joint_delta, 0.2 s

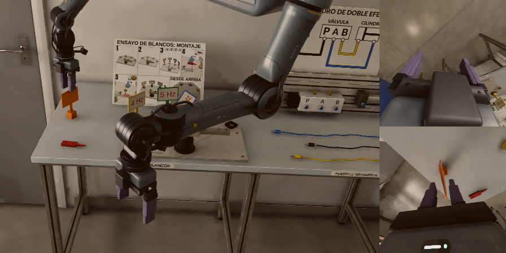R joints 18 72 -66 63 -41 3 60, 266 -641 148, 0 0 -100, -31 95 0, 32. L joints 15 -2 -8 79 3 -95 6, 519 182 242, 0 0 -100, 0 -100 0, 94. Torso joints 787. Base. Camera 948 779 925, -60 -61 -53, -74 67 7

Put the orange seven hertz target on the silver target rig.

R505448492426513509471500 B500500500
